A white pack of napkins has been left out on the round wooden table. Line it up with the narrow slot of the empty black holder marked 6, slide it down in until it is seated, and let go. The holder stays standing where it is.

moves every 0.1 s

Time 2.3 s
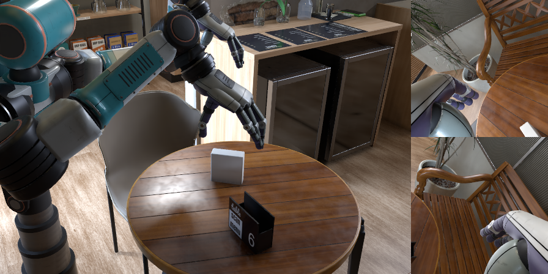C529 R515597421499600501597501475093t515490622i521603619m504605623r487605619l472601598e435581375 L513596523499600500403499524093t515510622i521397619m504395623r487394619l472398598e471607582

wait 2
Li501500500r500508502l500502501
Li502500500m501500500r500536501l501519507
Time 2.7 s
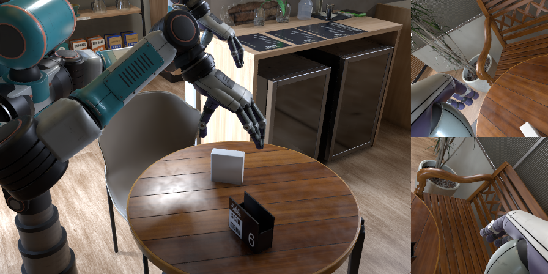C529 R515597421499600501597501475093t515490622i521603619m504605623r487605619l472601598e435581375 L513596523499600500403499524093t515510622i521397619m504395623r487395619l472399598e471607582

Li502500500m502500500r501558485l504543503
Lr503560464l509560482
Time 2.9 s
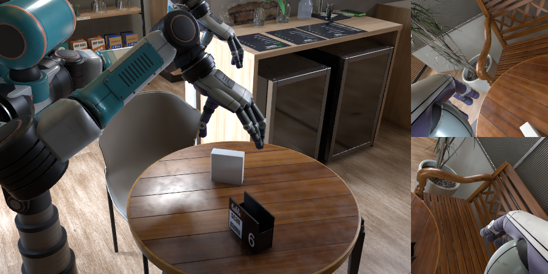C529 R515597421499600501597501475093t515490622i521603619m504605623r487605619l472601598e435581375 L513596523499600500403499524093t515510622i523397619m505395623r487418622l472410604e471607582

Lr504537462l509547467
Lr503515473l507525471
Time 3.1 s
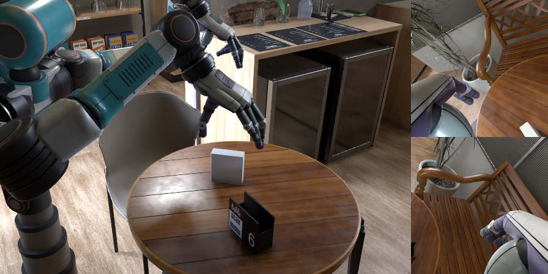C529 R515597421499600501597501475093t515490622i521603619m504605623r487605619l472601598e435581375 L513596523499600500403499524093t515510622i523397619m506395623r490461598l477454595e471607582

Ll502505487
Lt500501500i499499500m499497500r500501497l502502495
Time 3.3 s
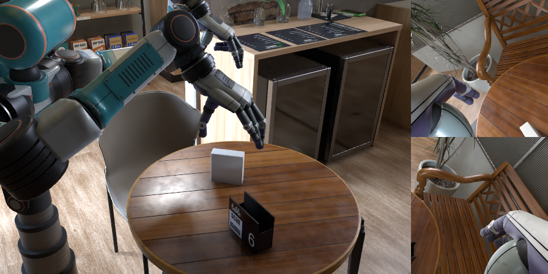C529 R515597421499600501597501475093t515490622i521603619m504605623r487605619l472601598e435581375 L513596523499600500403499524093t515510622i523397619m506395623r491468581l481467574e471607582

Lt500505498i499490495m498487496
Lt499508496m498487496
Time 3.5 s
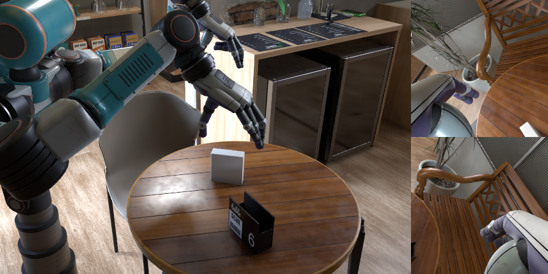C529 R515597421499600501597501475093t515490622i521603619m504605623r487605619l472601598e435581375 L513596523499600500403499524093t515511622i523396619m505393623r491468581l481467573e471607582

Lt499508496m499489496
Li501493496
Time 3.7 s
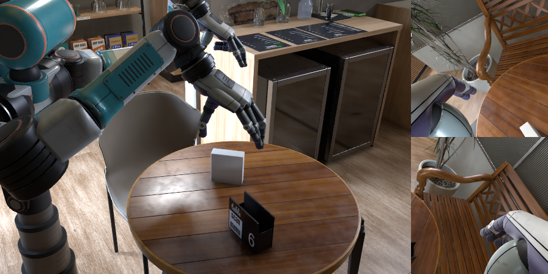C529 R515597421499600501597501475093t515490622i521603619m504605623r487605619l472601598e435581375 L513596523499600500403499524093t515516619i522388615m504383620r491468581l482468572e471607582

hold
Lt500501500
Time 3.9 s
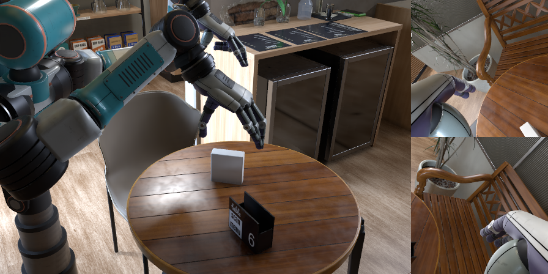C529 R515597421499600501597501475093t515490622i521603619m504605623r487605619l472601598e435581375 L513596523499600500403499524093t514519618i523383613m504380618r491468581l482468572e471607582

Li500498499
hold
hold
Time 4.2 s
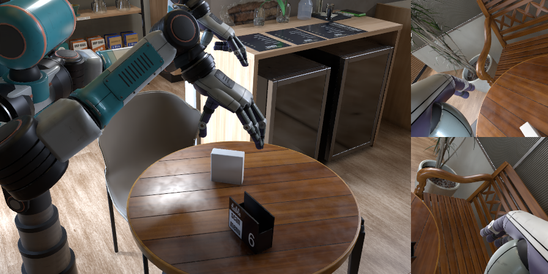C529 R515597421499600501597501475093t515490622i521603619m504605623r487605619l472601598e435581375 L513596523499600500403499524093t514520618i523381612m504380618r491468581l482468572e471607582

L502511498501500500500e495502507
L504524496502500499500e489502514
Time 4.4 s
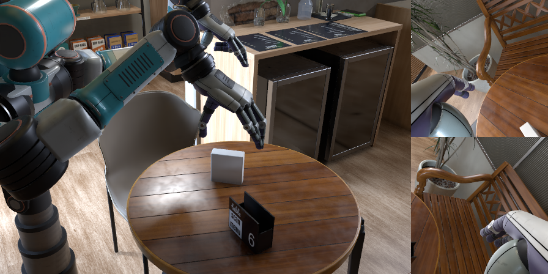C529 R515597421499600501597501475093t515490622i521603619m504605623r487605619l472601598e435581375 L513596523500600500403499524093t514520618i523381612m504380618r491468581l482468572e470607583

L505535495502500499500e485501518
R499499500 L506542494502500499500e484501518
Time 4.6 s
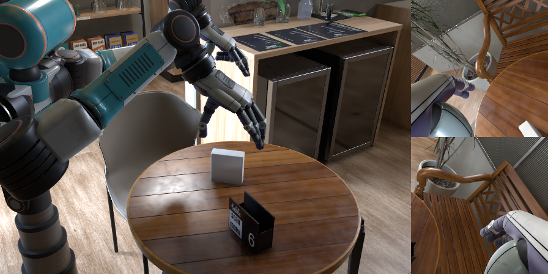C529 R516597421499600501597501475093t515490622i521603619m504605623r487605619l472601598e435581375 L514605521500600503403500524093t514520618i523381612m504380618r491468581l482468572e467608587

R499499500 L507546494503500500500e488506513
L507546495503499499500
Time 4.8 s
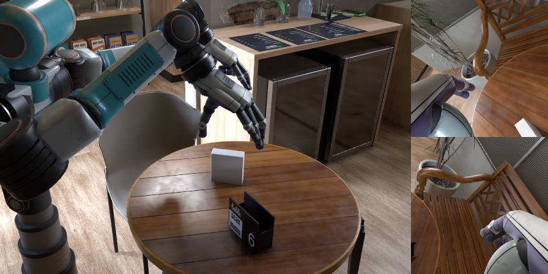C529 R515597421499600501597501475093t515490622i521603619m504605623r487605619l472601598e435581375 L516615520500600505403499524093t514520618i523381612m504380618r491468581l482468572e465609589

L506546495503499499500
L506545496503500499500
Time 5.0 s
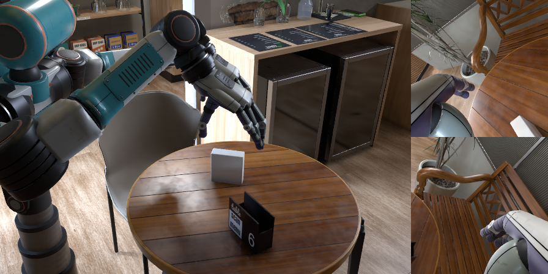C529 R515597421499600501597501475093t515490622i521603619m504605623r487605619l472601598e435581375 L518626519501600508403499523093t514520618i523381612m504380618r491468581l482468572e463612590

L505545496503500499500
L504545496502500499500
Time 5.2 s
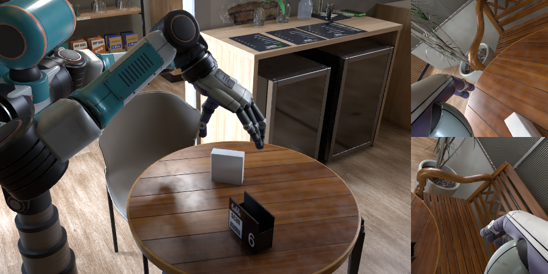C529 R515597421499600501597501475093t515490622i521603619m504605623r487605619l472601598e435581375 L519636518501599510403499523093t514520618i523381612m504380618r491468581l482468572e462616590

L503540496502500499500
L502534498502500499500
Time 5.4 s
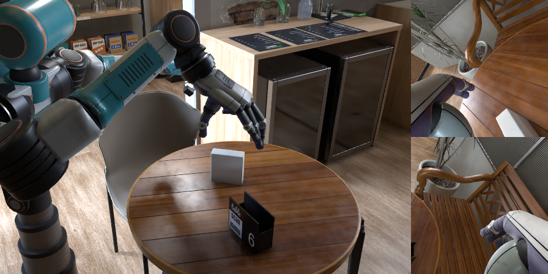C529 R515597421499600501597501475093t515490622i521603619m504605623r487605619l472601598e435581375 L520643518502599511403499523093t514520618i523381612m504380618r491468581l482468572e462620591

L501526499502500499500
L500518499
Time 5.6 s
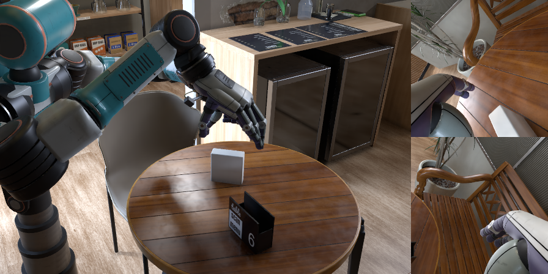C529 R515597421499600501597501475093t515490622i521603619m504605623r487605619l472601598e435581375 L520651517502599513403499523093t514520618i523381612m504380618r491468581l482468572e461622591

L500508499
L499502500
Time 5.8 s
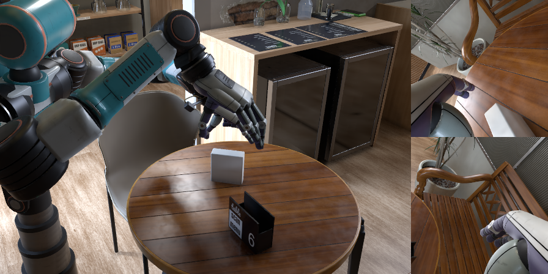C529 R515597421499600501597501475093t515490622i521603619m504605623r487605619l472601598e435581375 L520653517503599513403499523093t514520618i523381612m504380618r491468581l482468572e461623590

hold
hold
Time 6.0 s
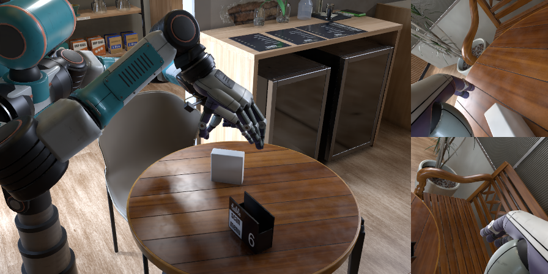C529 R515597421499600501597501475093t515490622i521603619m504605623r487605619l472601598e435581375 L520653517503599513403500523093t514520618i523381612m504380618r491468581l482468572e460623591

L500499500
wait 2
L500498500
hold
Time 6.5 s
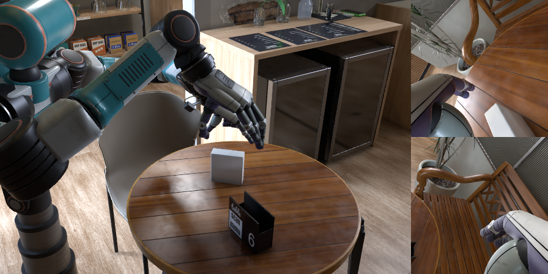C529 R515597421499600501597501475093t515490622i521603619m504605623r487605619l472601598e435581375 L520653517503599513403500523093t514520618i523381612m504380618r491468581l482468572e461623591

hold
hold
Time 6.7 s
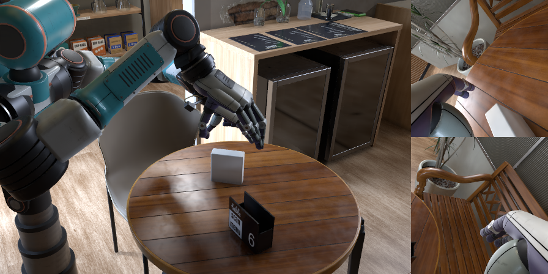C529 R515597421499600501597501475093t515490622i521603619m504605623r487605619l472601598e435581375 L520653517503599513403500523093t514520618i523381612m504380618r491468581l482468572e461623590

L499508500
L499517500
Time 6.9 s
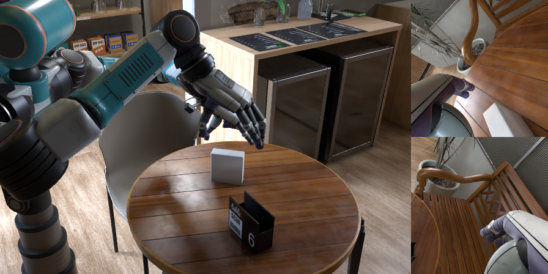C529 R515597421499600501597501475093t515490622i521603619m504605623r487605619l472601598e435581375 L520654517503599513403500523093t514520618i523381612m504380618r491468581l482468572e460623591

L499523501
L500524500
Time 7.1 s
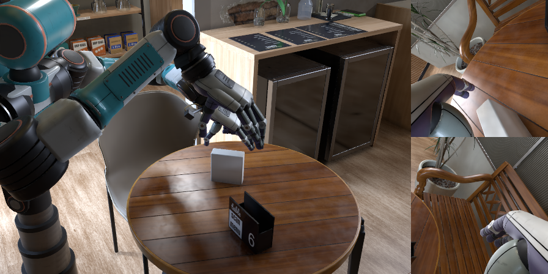C529 R515597421499600501597501475093t515490622i521603619m504605623r487605619l472601598e435581375 L520661517503599513403499523093t514520618i523381612m504380618r491468581l482468572e459625591

L499519500
L499513500
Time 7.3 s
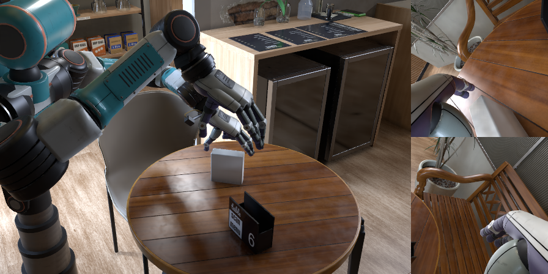C529 R515597421499600501597501475093t515490622i521603619m504605623r487605619l472601598e435581375 L520664517503599513403499523093t514520618i523381612m504380618r491468581l482468572e459627591

L500506500
hold
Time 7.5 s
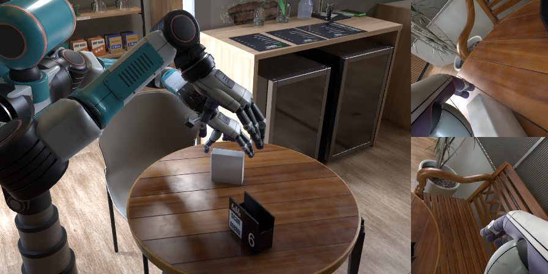C529 R515597421499600501597501475093t515490622i521603619m504605623r487605619l472601598e435581375 L520666517503599513403500523093t514520618i523381612m504380618r491468581l482468572e458627591

hold
hold
Lt501486504i501518509m502519505r500500497l500500499
